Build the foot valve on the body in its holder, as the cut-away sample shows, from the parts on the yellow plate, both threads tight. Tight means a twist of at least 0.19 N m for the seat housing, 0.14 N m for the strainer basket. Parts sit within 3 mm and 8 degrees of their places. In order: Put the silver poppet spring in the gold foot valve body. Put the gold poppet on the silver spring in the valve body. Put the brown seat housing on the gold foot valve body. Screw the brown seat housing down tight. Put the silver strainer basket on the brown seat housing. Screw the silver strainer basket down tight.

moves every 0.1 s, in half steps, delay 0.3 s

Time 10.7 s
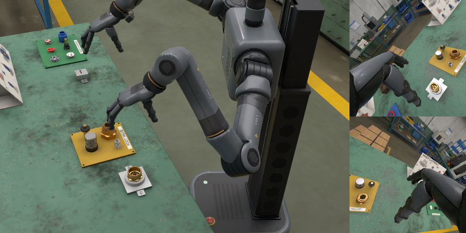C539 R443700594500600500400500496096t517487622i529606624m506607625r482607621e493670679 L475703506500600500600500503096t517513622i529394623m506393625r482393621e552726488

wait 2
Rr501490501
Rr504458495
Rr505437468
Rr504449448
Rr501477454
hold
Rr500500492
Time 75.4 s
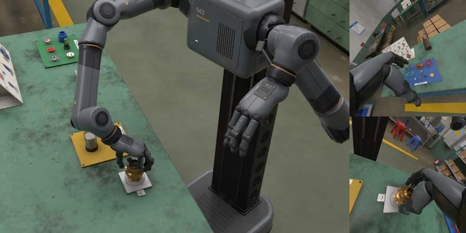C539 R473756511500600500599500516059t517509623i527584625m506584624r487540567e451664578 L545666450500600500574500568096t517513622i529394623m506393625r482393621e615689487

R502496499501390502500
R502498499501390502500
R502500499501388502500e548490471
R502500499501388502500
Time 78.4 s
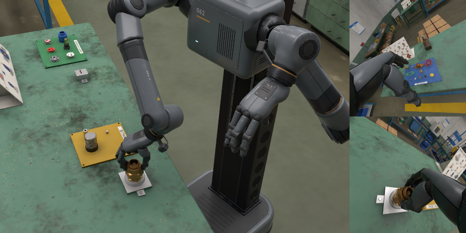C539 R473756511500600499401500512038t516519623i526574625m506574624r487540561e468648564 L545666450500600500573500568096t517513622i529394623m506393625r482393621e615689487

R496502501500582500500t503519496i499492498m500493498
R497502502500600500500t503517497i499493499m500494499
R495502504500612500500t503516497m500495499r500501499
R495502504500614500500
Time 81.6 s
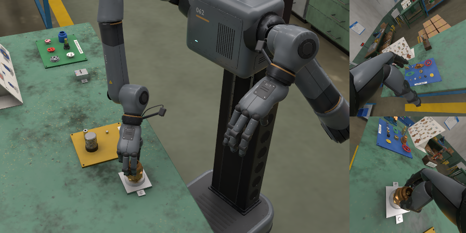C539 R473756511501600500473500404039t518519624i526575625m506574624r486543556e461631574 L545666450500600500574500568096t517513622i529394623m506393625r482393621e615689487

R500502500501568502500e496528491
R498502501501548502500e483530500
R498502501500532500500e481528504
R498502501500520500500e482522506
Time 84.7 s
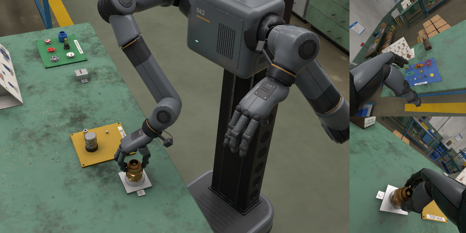C539 R473757511500600500401500487043t513516623i526576625m506575624r486543557e459648570 L545666450500600500574500568096t517513622i529394623m506393625r482393621e615689487

R494456502499448498500t502495500i500505500r500499505e477446536
R492454506500410500500t501500501r500499505e464430560
R489464515500390500500r500499504
R486478522500386497500e423494612
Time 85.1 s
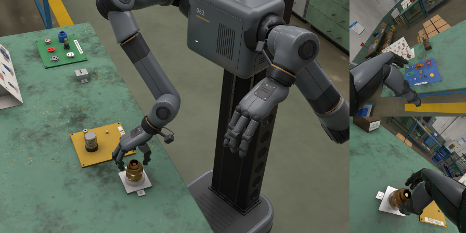C539 R472752510500600499403500475063t516506623i527586625m506585624r487541562e457641574 L545667449500600500574500568096t517513622i529394623m506393625r482393621e615689487

R480490524500384497500e422520620
R473498524499384498500r500500501e444516604
R473502527497386500500e468508575
R477504526499386498500
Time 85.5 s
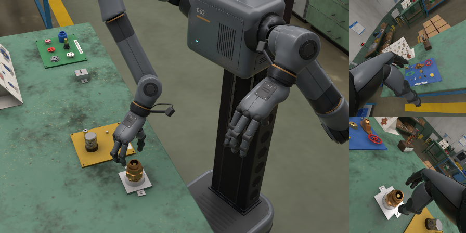C539 R470745513500600500450501413062t516507624i527586625m506586624r487540566e444637595 L545666450500600500574500568096t517513622i529394623m506393625r482393621e615689487

R474504526502384499500
R471504525502384499500
R471502525502386499500
R473502524502384499500
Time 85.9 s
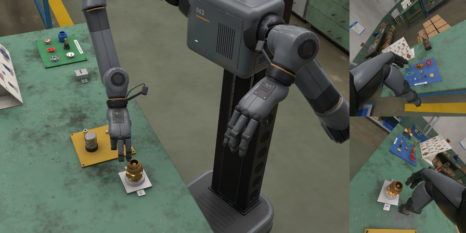C539 R464745519500600500542500409062t516507624i527586625m506586624r487540567e439639606 L545666450500600500574500568096t517513622i529394623m506393625r482393621e615689487

R475500523502384499500e510546449
R476502522502386499500e517546441
R475502523502386499500e525540432
R475500520503384500500e533532432
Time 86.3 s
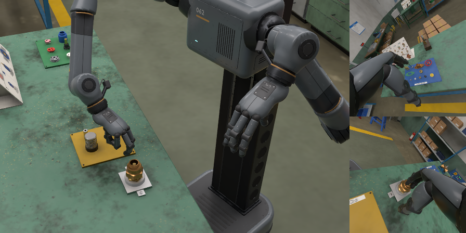C539 R458745525500600499596500472062t516507624i527586625m506586624r487540567e439646599 L545666450500600500574500568096t517513622i529394623m506393625r482393621e615689487

R476502522503384500500e533528439
R476502522503386500500e533514447
R476502522501386502500
R476502525501384502500
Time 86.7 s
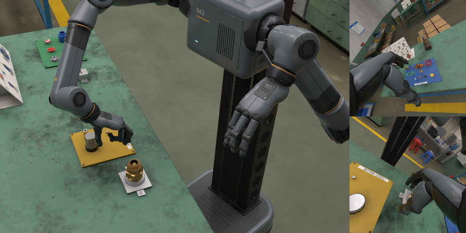C539 R453746529500600499590500544062t516507624i527586625m506586624r487540567e445653586 L545666450500600500574500568096t517513622i529394623m506393625r482393621e615689487

R476500525501384502500
R476502522501384502500e510468493
R475502523501386502500
R475502523501384502500
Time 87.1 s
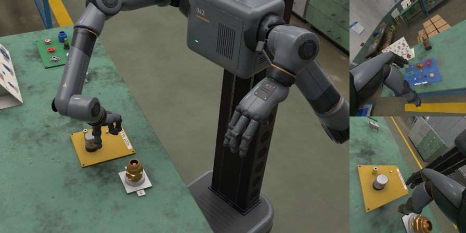C539 R448746534500600499527501596062t516507624i527586625m506586624r487540567e450649580 L545666449500600500574500568096t517513622i529394623m506393625r482393621e615689487

R475500523501384502500
R475500523501386502500
R475500523500386500500e481454553
R473502524500390500500e470468571
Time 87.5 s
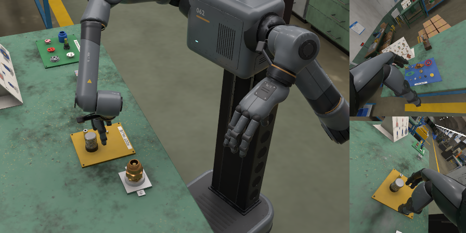C539 R442747539500600499445500584062t516507624i527586625m506586624r487540567e450639583 L545666450500600500574500568096t517513622i529394623m506393625r482393621e615689487

R471506528500408500500e466484576
R472510530500434500500e464502577
R481514521498464501500e475512550
R490514510e488512518
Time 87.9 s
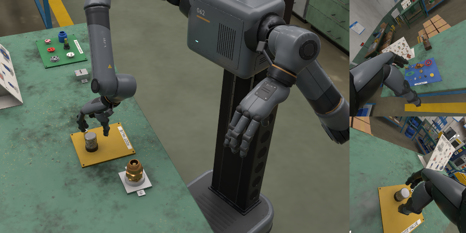C539 R437747544500600500402500517062t516507624i527586625m506586624r487540567e445631596 L545667449500600500574500568096t517513622i529394623m506393625r482393621e615689487

R497508502
R499504498
hold
hold
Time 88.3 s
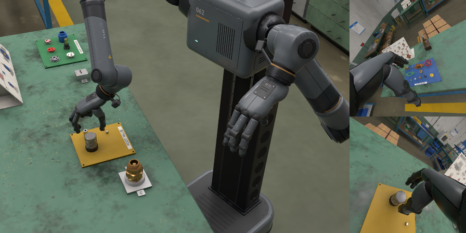C539 R433750548500600499400500494062t516507624i527586625m506586624r487540567e441633603 L545666450500600500574500568096t517513622i529394623m506393625r482393621e615689487

hold
R500508500t500504500i500496500m500496501
R499518498
R498532497
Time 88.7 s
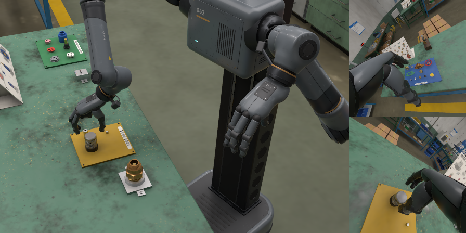C539 R433750547500600499400500495062t516507624i527586625m506586624r487540567e441634603 L545666450500600500574500568096t517513622i529394623m506393625r482393621e615689487

R499540498t501506500i500496500m500497500r500500499
R500540500t500501500i500499500m500500499r500499500
R500532500r500500501
R500522500m500501500r500500501
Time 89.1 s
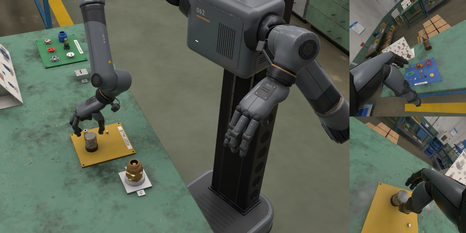C539 R433756547500600499400500495054t517512624i527582625m506582625r487540567e441638600 L545666450500600500574500568096t517513622i529394623m506393625r482393621e615689487

R500512500i500501500
R500506500
hold
R498502501
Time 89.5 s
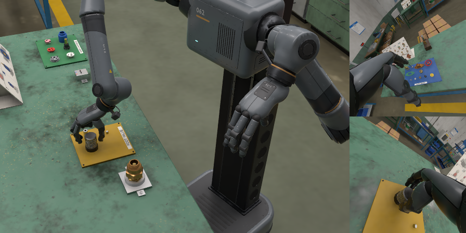C539 R433761547500600499400500495053t517512624i527581625m506582624r487540567e441642598 L545666450500600500574500568096t517513622i529394623m506393625r482393621e615689487

R498500501
hold
hold
hold
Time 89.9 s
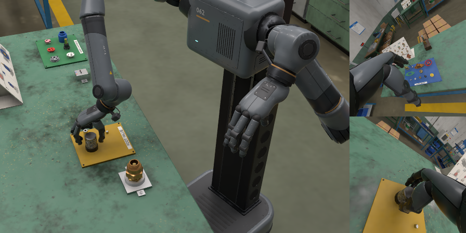C539 R433762547500600499400500495054t517512624i527582625m506582625r487540567e441642598 L545666450500600500574500568096t517513622i529394623m506393625r482393621e615689487

hold
R502500499
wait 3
Rt500505500i500495500m500495500
hold
Ri500495500m500495500
Rt500504500i500495500m500495500
